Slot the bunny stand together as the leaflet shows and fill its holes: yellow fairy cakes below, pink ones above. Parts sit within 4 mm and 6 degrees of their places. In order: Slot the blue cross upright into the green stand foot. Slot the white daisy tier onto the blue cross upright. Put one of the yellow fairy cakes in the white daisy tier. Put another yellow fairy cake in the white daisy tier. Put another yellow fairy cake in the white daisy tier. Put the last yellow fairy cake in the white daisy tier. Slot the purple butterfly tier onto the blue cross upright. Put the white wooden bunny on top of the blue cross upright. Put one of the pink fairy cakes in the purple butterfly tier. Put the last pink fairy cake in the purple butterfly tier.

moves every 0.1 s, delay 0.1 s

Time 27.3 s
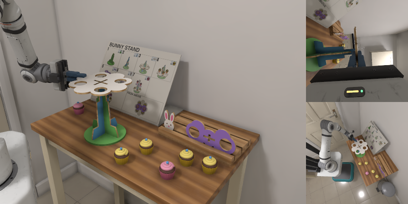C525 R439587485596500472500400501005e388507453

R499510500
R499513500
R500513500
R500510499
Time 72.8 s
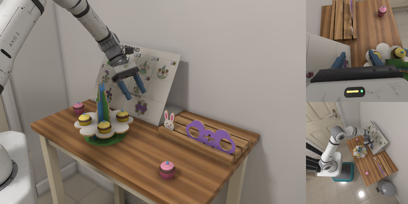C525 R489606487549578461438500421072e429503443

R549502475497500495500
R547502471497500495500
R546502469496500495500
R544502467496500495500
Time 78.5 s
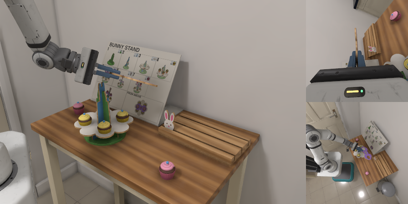C525 R472574458596527503475591467005e406477412

R454505522515500487500
R454506522515500488500
R457508521514499489500
R470514514510499492500
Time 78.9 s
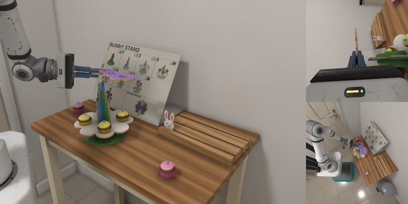C525 R453575466599509508492599488005e396484427

R484519507505500495500
R495518503502501498500
R499513501
R500507500
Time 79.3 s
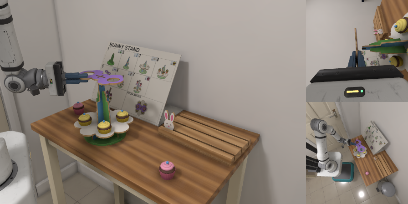C525 R444582470600500509501600498005e389493439

hold
hold
hold
R500501500
R500503500501499500500
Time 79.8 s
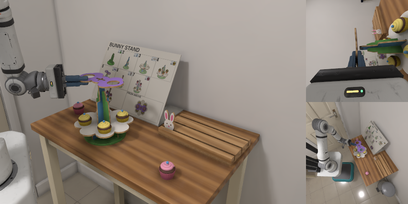C525 R444583470600500509500600498005e389494440

R501505500
R501505500500500500500
R500503500
R499502501
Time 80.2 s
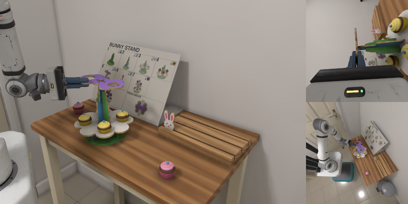C525 R445585470600500509500600499005e389496442

R500501500
R501501498
R501503498
R500505499
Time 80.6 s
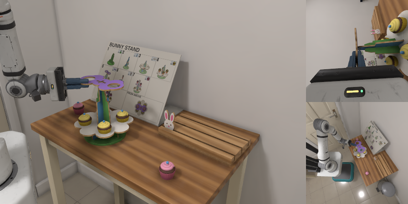C525 R445586470600500509500600499005e389496442

R499510500
R500514500
R500514500
R500512500
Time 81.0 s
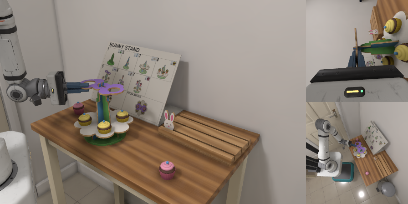C525 R445591470600500509500600499005e388499445

R500507499
R500504499
R500501500
R501501501
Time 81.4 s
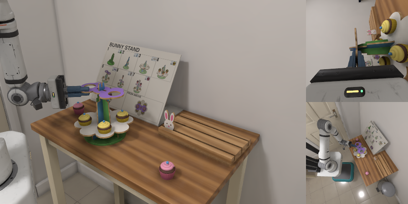C525 R445593470600500509500600499005e388502448

R500503501
R499504500
R499504500
hold
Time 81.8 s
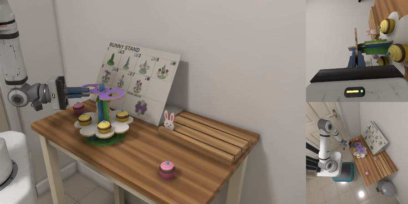C525 R444595470600500509500600499005e388503449

hold
hold
R500504501
R500508501501500500500
R500512501
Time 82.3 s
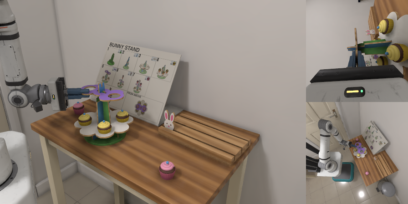C525 R444596470600500509500600499005e388504450

R499512500
R499510500
R500507500
R500505501
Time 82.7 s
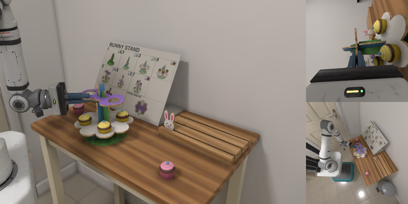C525 R444600470600500509500600500005e387508453

R500503501
hold
hold
hold
R500500500500500500525
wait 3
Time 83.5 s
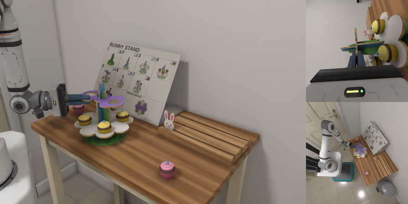C525 R444601470600500509500600500005e387510455

hold
hold
hold
hold
hold
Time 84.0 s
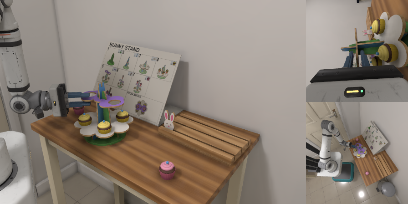C525 R444601470600500509500600500026e387510454

hold
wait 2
R486499498
R472496496499500501500
R463488493497499503500
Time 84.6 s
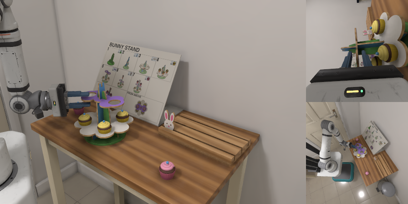C525 R443601470600500509500600500030e385510454

R466479489494499507500
R478470487490499510500
R491465487488498513500
R505468488487498514500
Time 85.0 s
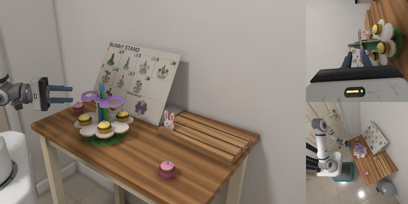C525 R429594466599509510492599491030e377498442

R513474489487498515500
R520481494487498515500
R525485498487497514500
R533490500487497514500
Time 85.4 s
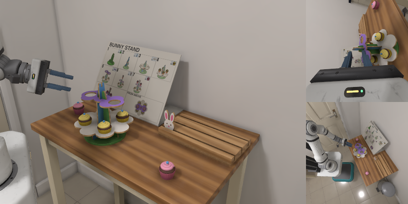C525 R434583462595531509472592472030e387480418

R539494501487498514500
R544498501487498514500
R547501502487497514500
R548504504487497514500
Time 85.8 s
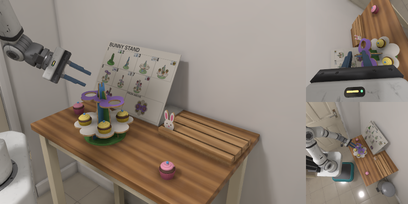C525 R449580463586551505456578455030e398475406

R548506505487498514500
R546510507488498513500
R544514507488498513500
R543518509488498513500
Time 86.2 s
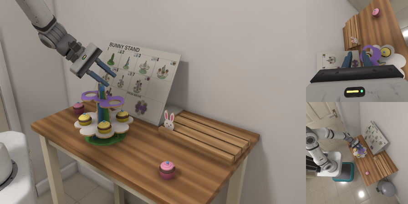C525 R469583465574567497445559441030e407475406

R543520510488497513500
R542521510489497513500
R541522510488497513500
R539524511488498513500
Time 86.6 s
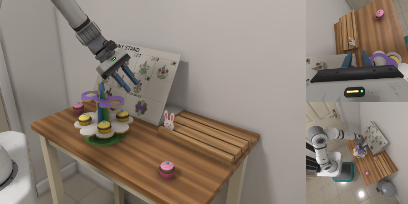C525 R487591469561578487438536431030e419481416

R538527512487497513500
R538531512488497513500
R537532512489497512500
R530529508492498509500
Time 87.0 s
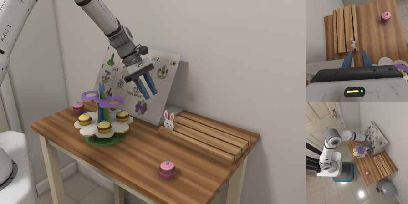C525 R503602474546585474436511424030e434494429

R519522502496499505500
R509511498
hold
hold
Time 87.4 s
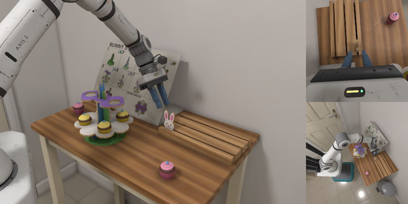C525 R512611476538586467437499423030e444504435

hold
R500500500
R500501500
R501507498
R503514495500500499500
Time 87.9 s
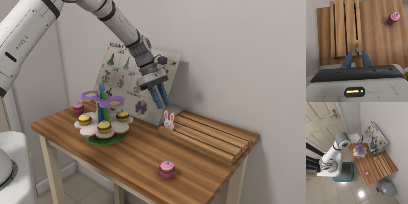C525 R512611476539586468437500423030e444504435

R506519492
R508520492
R509521492
R510521493
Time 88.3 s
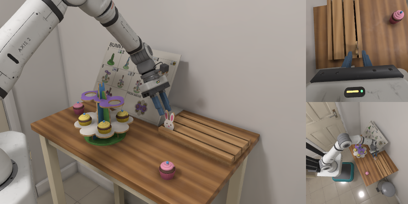C525 R514618473540586468437500423030e446507436

R509520493
R508516493
R504509496
R501503499
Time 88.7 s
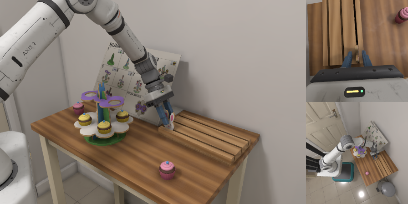C525 R518626470540586468437500423030e450512437

hold
hold
R500499500500500500470
hold
hold
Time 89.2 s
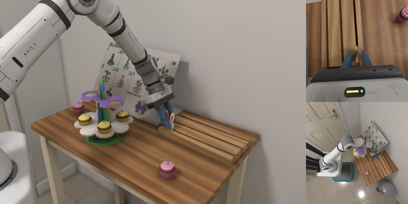C525 R518627470540586468437500423030e451512438

hold
hold
hold
R500499500
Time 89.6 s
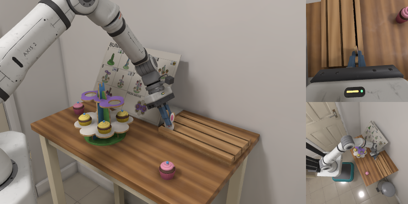C525 R518627470540586468437500423006e451512438

R500491500
R500482500
R500477500
R500480500
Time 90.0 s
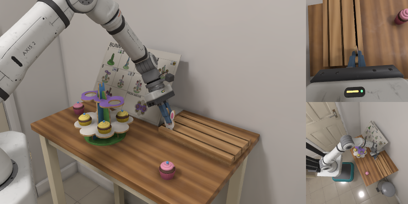C525 R518624470540586468437500423006e450510436

R501488501499501500500
R500496500
hold
hold
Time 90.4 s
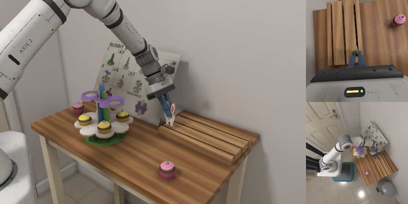C525 R518618470539586467436500423006e449508435

hold
R500500500
R496494500
R488484501500499500500
R479472501
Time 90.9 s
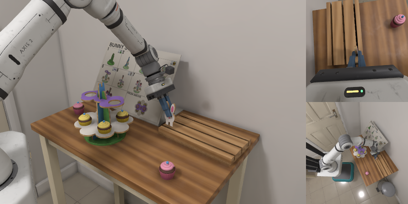C525 R518618470539586467436500423006e448507435

R473463501500498500500
R471459501
R469458501500498501500
R467460500
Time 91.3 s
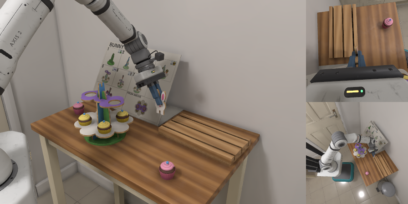C525 R508604471541586468438500421006e439497430

R464461500500498500500
R461463500500498500500
R459465500
R457468501500499501500
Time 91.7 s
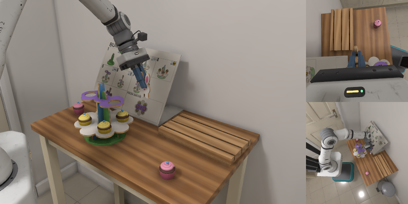C525 R493588471542586470441500420006e427487422

R455469502500498500500
R452471502499498500500
R452473503499498501500
R454479503
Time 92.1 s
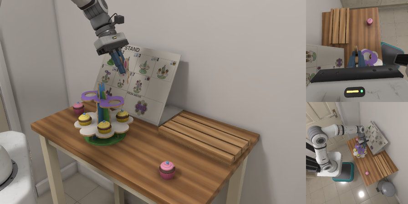C525 R475575471542586471443500418006e416479414

R457485503500499501500
R467496501500499500500
R482508500
R494515500
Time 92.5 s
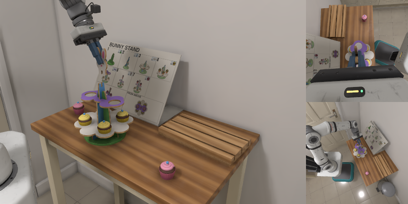C525 R458569472543586471444500417006e408476409

R500513500
R500507500
hold
hold
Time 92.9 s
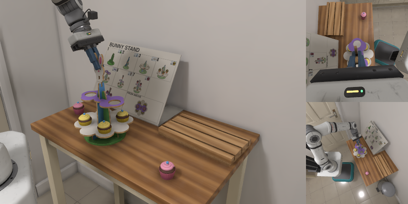C525 R456574472542586471444500417006e408477411

hold
R502502499
R503504499
R502505499
R500504499
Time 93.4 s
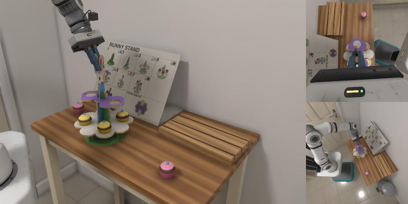C525 R457575471542586471444500417006e409477411

R500504499
R500505500
R501505500
R500505500
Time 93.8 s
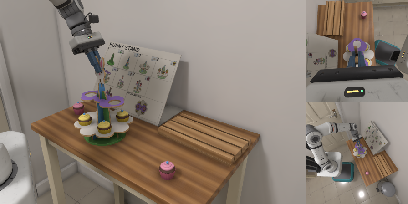C525 R457576471542586471444500417006e409477412

R500507499
R500510500
R500510500
R500509500
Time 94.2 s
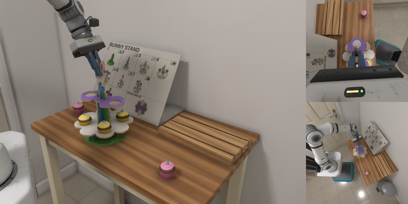C525 R457579471543586471444500417006e409478413

R499507500
R500507500
R500505500
R500503500
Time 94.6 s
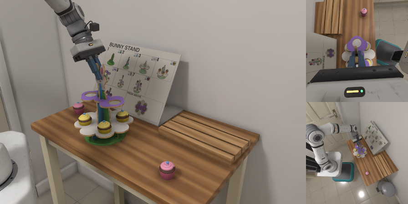C525 R457583471542586471444500417006e410479415

R500502500
R500501500
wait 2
R500501500500500500524
hold
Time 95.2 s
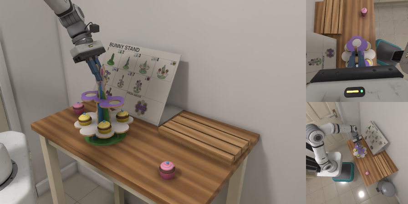C525 R457583471543586471444500417006e410479415

hold
hold
hold
hold
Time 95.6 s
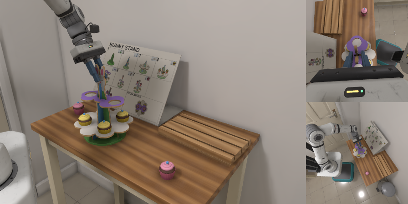C525 R457584471543586471444500417029e410479415

hold
hold
R494489503500500500540
R489478506500500500540
R484469510500500500540
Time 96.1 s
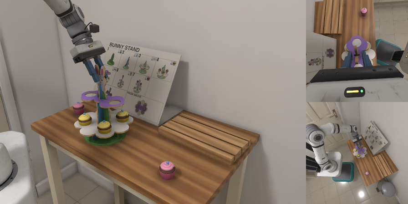C525 R456582471543586471444500417030e409479415

R482470513501500501538
R477488521502501503500
R473511528503502505500
R473529534504502506500
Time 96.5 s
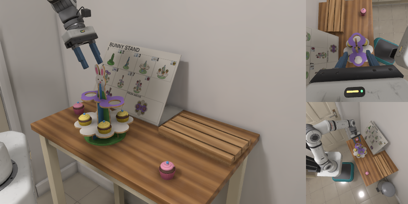C525 R448572477541587473444500417061e406478413

R475535535505501507500
R477538533506501507500
R478539532506501507500
R478541532505501507500
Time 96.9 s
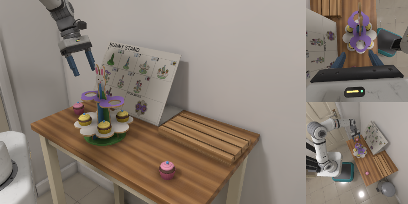C525 R438585491532592477442500418072e406484425

R477542531505502507500
R477542531506502507500
R477541531506501507500
R478540529506501507500
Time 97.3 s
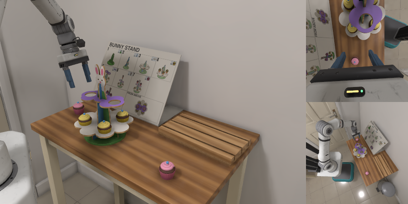C525 R428603503523596483440500420072e405492438

R480540527505501506500
R486535519504501504500
R492527511
R497514504501500501500
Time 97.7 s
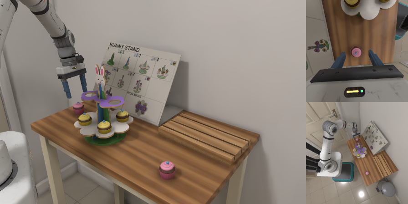C525 R420619514515598488439500421072e404502449

R499505501
hold
hold
R500507501
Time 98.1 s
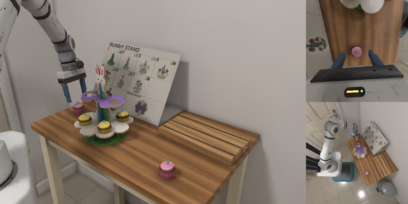C525 R419622515514598489439500421072e404504450

R500516502
R501523503
R501524502
R501521500
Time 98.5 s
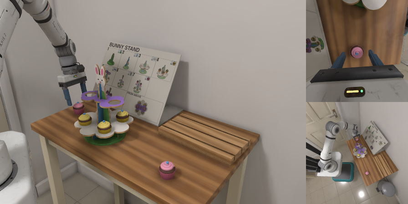C525 R419628516514598489439500421072e405507453

R501517500
R500510500
hold
hold
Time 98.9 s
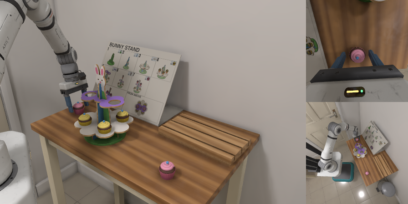C525 R420635516514598489439500421072e405511456

hold
R501500500500500500475
hold
hold
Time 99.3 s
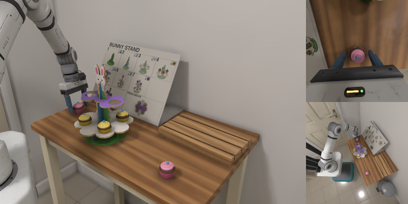C525 R420635516514598489439500421066e405511456

hold
hold
hold
R499495500
R498486500
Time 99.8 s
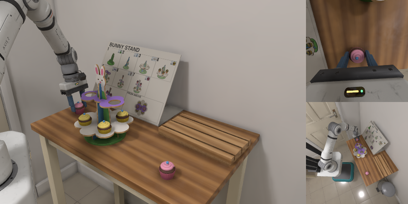C525 R420635516514598489439500421049e405512456

R499478500
R500473500
R501473500
R501478499
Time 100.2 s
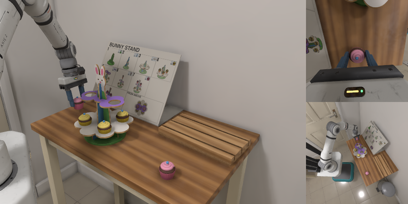C525 R419627516514598489439500421049e405507453

R500486499
R500494499
hold
hold
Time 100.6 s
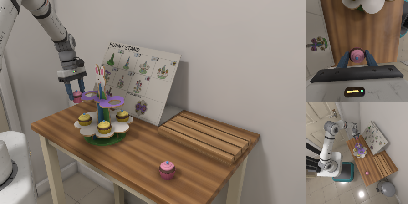C525 R420621516514598489439500421049e404504450

R503487495500502500500
R507473489500504500500
R513460481500505500500
R518456474500506500500
